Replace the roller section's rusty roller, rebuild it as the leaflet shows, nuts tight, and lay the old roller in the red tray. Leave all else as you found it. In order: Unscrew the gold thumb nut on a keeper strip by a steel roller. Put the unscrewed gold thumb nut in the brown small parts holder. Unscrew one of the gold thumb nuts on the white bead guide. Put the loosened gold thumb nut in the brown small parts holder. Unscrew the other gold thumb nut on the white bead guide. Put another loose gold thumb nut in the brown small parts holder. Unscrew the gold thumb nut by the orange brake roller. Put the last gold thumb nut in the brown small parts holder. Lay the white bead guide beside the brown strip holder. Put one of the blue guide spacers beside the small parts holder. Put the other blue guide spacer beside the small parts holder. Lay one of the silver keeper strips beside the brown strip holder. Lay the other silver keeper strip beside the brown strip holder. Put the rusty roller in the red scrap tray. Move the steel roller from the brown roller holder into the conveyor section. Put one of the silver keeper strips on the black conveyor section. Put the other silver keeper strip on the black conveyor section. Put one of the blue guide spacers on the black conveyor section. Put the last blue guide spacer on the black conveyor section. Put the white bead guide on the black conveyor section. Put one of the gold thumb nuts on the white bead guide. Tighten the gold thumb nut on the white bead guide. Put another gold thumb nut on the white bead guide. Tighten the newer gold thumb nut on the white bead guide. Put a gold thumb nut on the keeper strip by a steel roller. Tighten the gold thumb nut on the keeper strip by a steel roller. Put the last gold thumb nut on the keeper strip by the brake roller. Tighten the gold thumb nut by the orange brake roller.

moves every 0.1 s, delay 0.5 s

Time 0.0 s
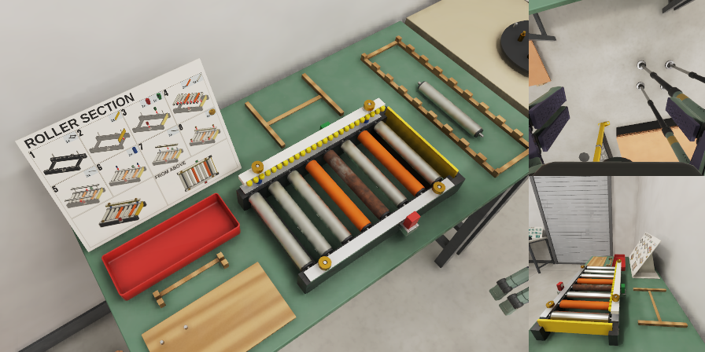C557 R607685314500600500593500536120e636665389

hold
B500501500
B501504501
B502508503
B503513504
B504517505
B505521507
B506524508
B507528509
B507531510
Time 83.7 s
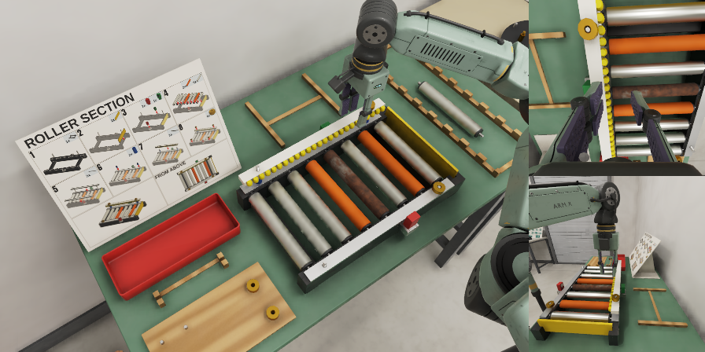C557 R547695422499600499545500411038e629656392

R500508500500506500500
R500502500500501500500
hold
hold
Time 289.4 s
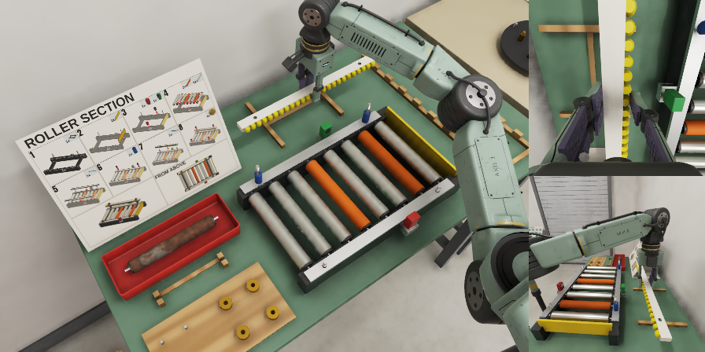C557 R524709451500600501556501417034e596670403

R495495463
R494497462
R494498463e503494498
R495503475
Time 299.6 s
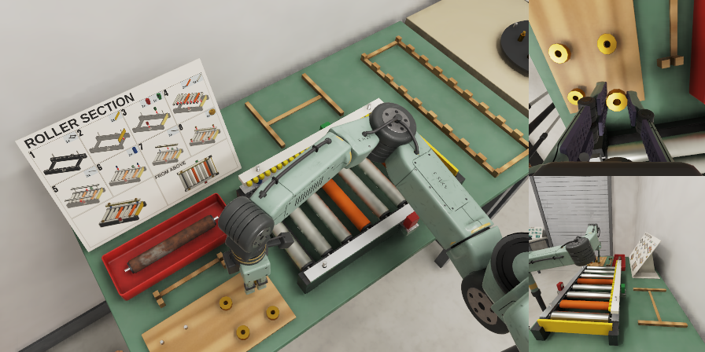C557 R488722334500600500461500592026e555677392

R501482535500461500500e513495505
R500484535500461500500e513492503
R501486535501461500500
R502490534501462500500e510497503
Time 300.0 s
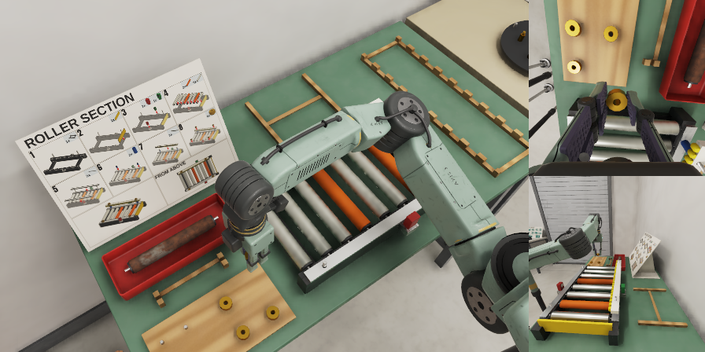C557 R488707342500600500431500572026e559669392

R502493534501461500500e512493503
R502494533500461500500
R502496532500461500500e510498503
R502499533500461500500e511495502
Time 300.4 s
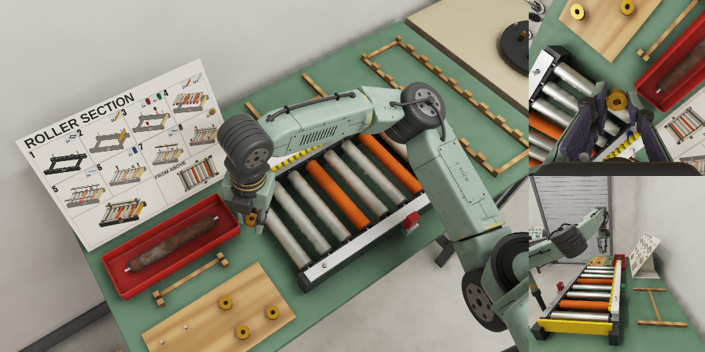C557 R488699357500600499402500521026e566665394

R503499532501461500500
R503501531501462500500e505507504
R502507529500462500500e508499502
R501511526500463500500
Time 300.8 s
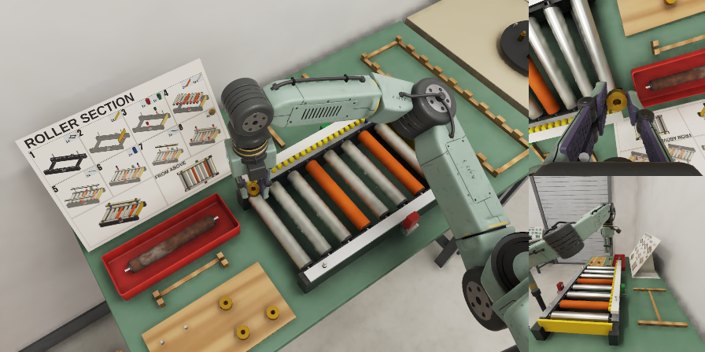C557 R489695372500600500407500464026e570665396

R501515515500474501500e505508504
R500517505500485501500
R500510500501493500500
R500503499
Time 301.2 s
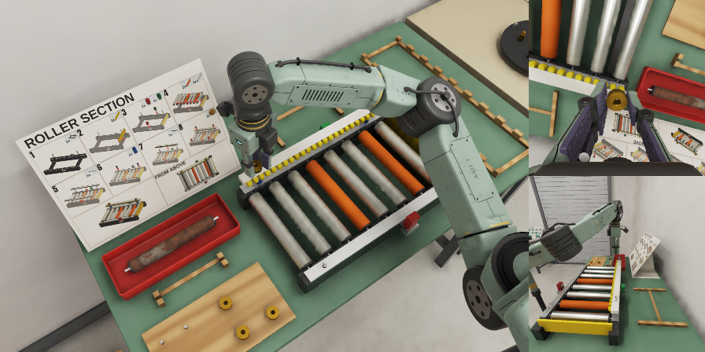C557 R490695386500600500442500418026e573666397

hold
hold
R500502500
R500503500
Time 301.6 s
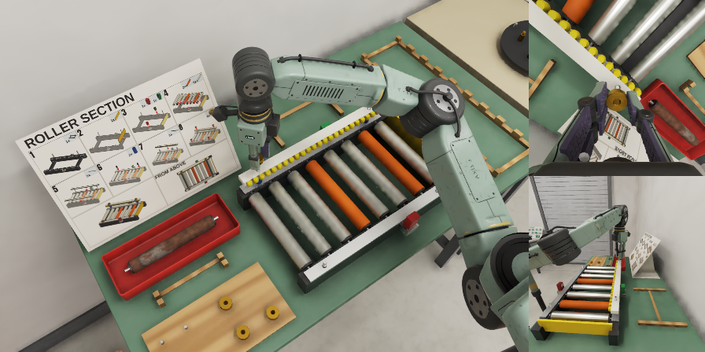C557 R490701394500600500479500402026e576668398

R500505500
R501507500
R501507500
R500507500
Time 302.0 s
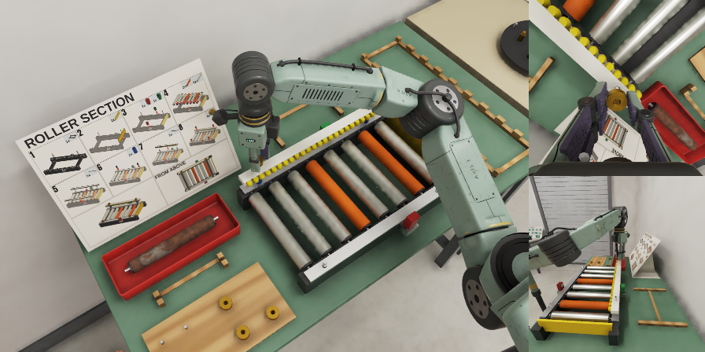C557 R490702393500600500481500402026e576669398

R500505499
R500504500
R500502500
hold
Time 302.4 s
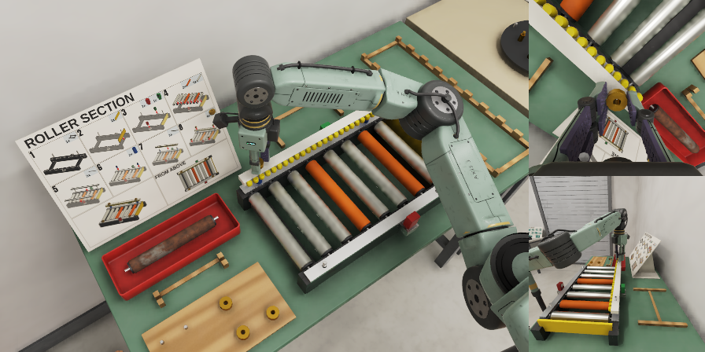C557 R490705393500600500481500402026e576670399

hold
R500500499500512500500
R500500499500525500500e502494499
R500500500500537500500
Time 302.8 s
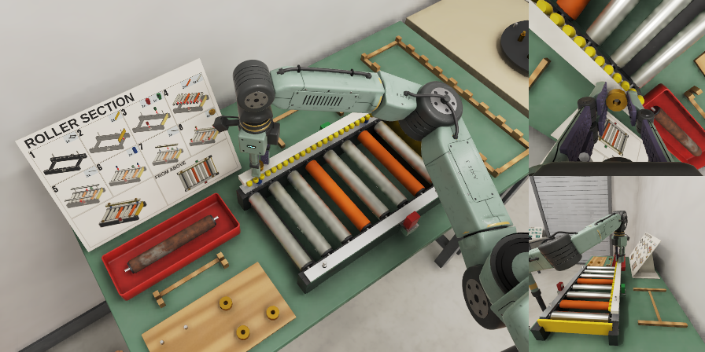C557 R490707393500600500481500402026e576671400

R500500500500546500500e503491498
R500500500500548500500
R500500500500549500500e503490498
R500500500500550500500
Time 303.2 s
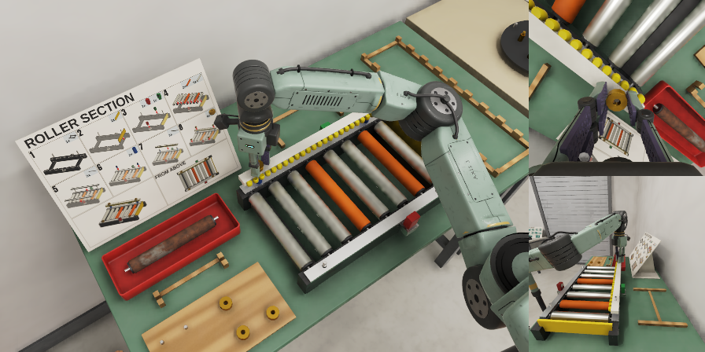C557 R490707393500600500469500405026e576671400

R500500500500551500500e503489496
R500500500500551500500
R501500500501549500500e503489496
R501500500500550500500
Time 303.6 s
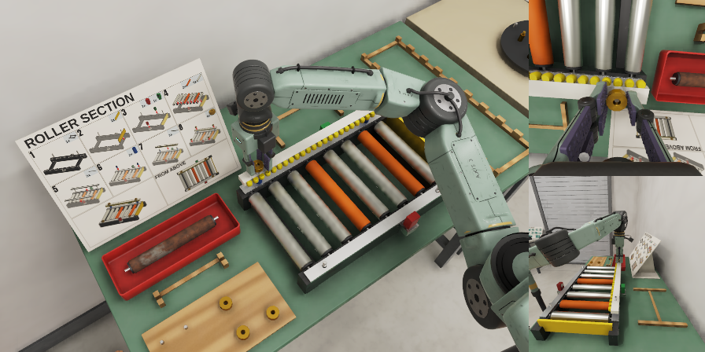C557 R490707393500600500416500446026e577668399

R501500500500551500500e503487496
R501500500500551500500e501496499
R501500500500549500500
R501500500500550500500
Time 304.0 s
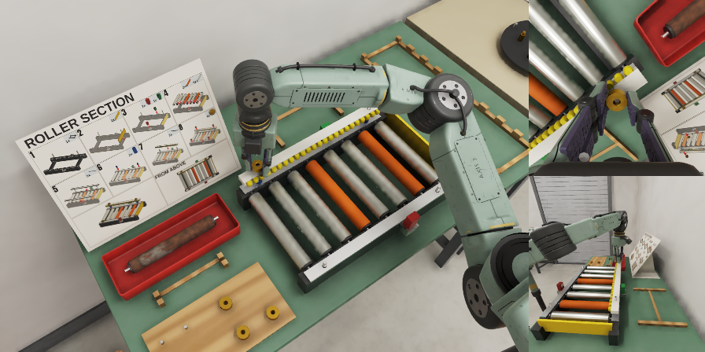C557 R490707393500600500402500519026e578664397

R501500500500549500500e500503501
R501500500500550500500
R501500499500551500500
R501500499500551499500e500501501
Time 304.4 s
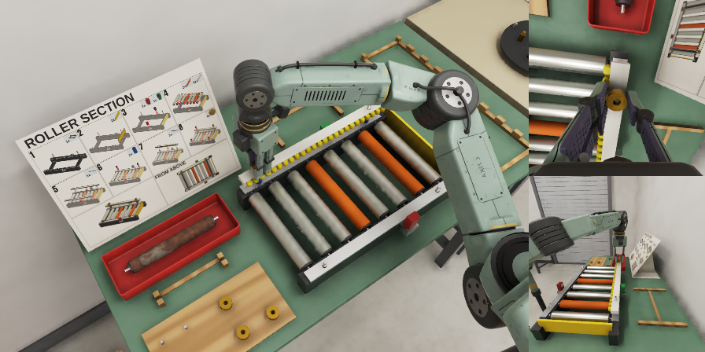C557 R490707393500600500443500582026e579660396

R501500499500550499500
R501500499500550500500e500501501
R501500499500550500500e500503501
R501500499500550500500
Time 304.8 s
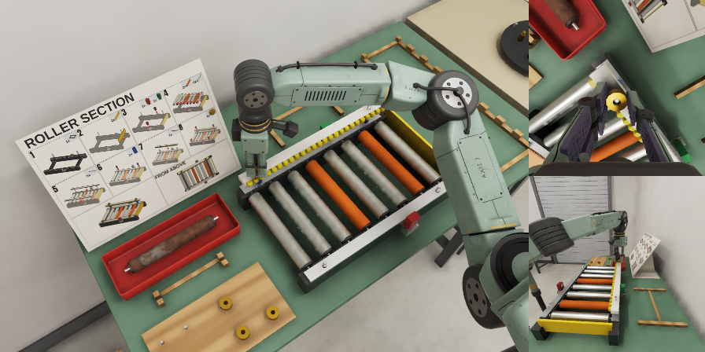C557 R490707393500600500515500599026e579660396

R501500499500550500500e500499499
R501500499500550500500e499501500
R501500499500550500500
R500500499500549500500e499502501
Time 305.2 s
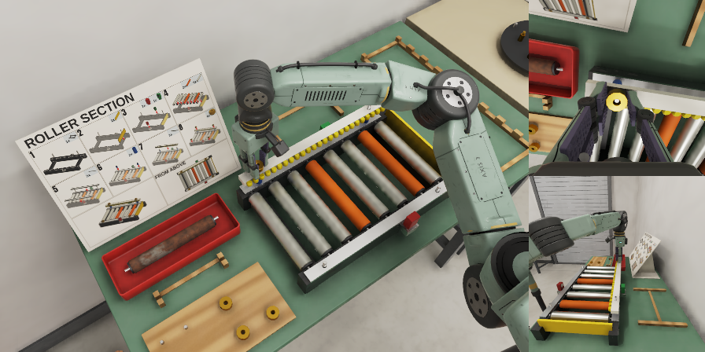C557 R490707394500600500579500561026e579660396

R500500499500549500500
R500500499500551500500
R500500499500548500500
R500500499500540500500
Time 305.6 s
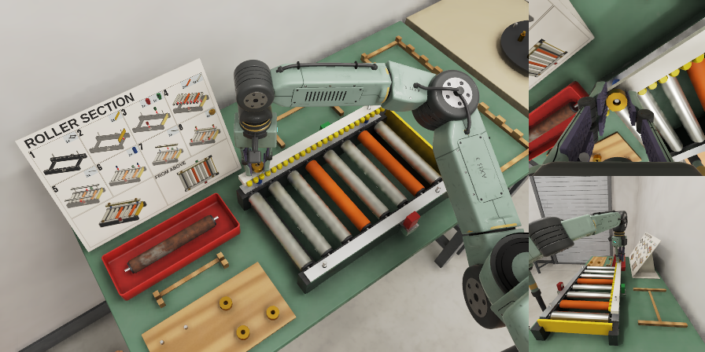C557 R490707394500600500599500489026e579660396

R500500499500530500500e502491496
R500500499500516500500
R500500499500506500500
hold
